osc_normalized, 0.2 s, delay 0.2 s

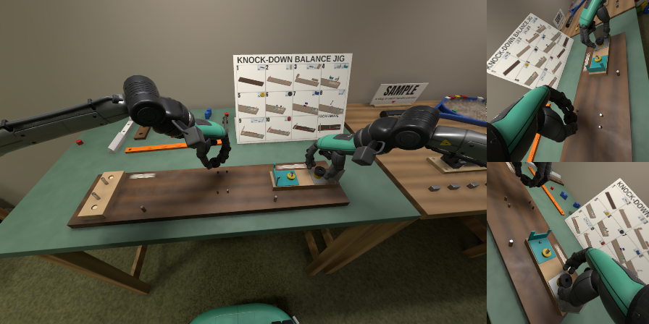R 449 -252 73, 1 0 -100, 86 51 0, 35, tips 15 22 124, 24 72 126, 6 72 125, -10 40 66, -21 39 60. L 472 34 107, 0 1 -100, -64 77 1, 23, tips 16 -27 125, 24 -64 125, 7 -66 126, -10 -41 61, -21 -40 56. Base. Head -5 38. Camera 146 -8 434, 69 -7 -72, -9 -100 1

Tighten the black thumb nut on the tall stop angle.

[0.000, 0.000, 0.000, 0.000, 0.000, 0.000, 0.47, 0.000, 0.018, 0.000, 0.000, -0.028, 0.000, 0.000, -0.022, 0.000, 0.000, 0.000, 0.000, 0.000, 0.000, 0.000, 0.000, 0.000, 0.000, 0.000, 0.000, 0.000, 0.83, 0.000, 0.000, 0.000, 0.000, 0.000, 0.000, 0.000, 0.000, 0.000, 0.000, 0.000, 0.000, 0.000, 0.000, 0.000, 0.000, 0.000, 0.000, 0.000, 0.000]
